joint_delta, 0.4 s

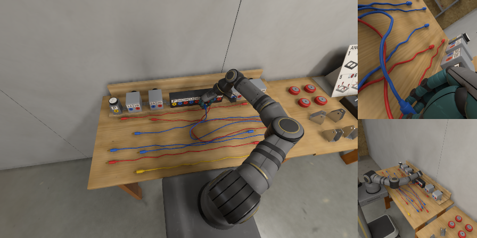R joints 63 88 84 77 -50 73 -87, 524 -73 905, 11 0 -99, -1 100 0, 9, tips 11 27 105, 20 48 106, 5 48 105. Torso joints 593. Base. Head -9 55. Camera 11 147 1554, 57 -9 -82, -15 -99 0

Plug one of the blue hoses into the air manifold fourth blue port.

R475503505466502515465491t504523491i497488495m500490495 B500500500 E500500
